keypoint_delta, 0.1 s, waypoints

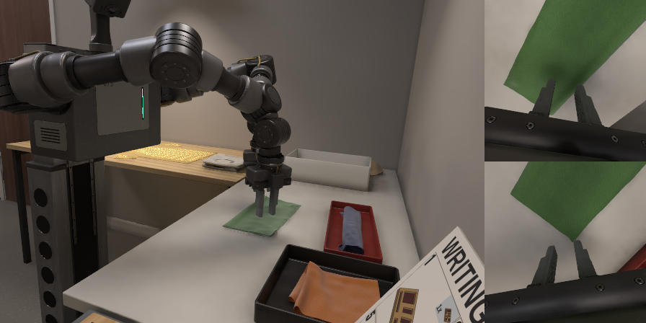R 78 307 796, -1 100 5, 89 -2 46, 28. L 78 301 985, 8 100 4, -100 8 4, 32. Base. Camera 1161, 1 22 98, 100 -5 0

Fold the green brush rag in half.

R496499501507501498491500506 L481499497500500499500500500 B500500500
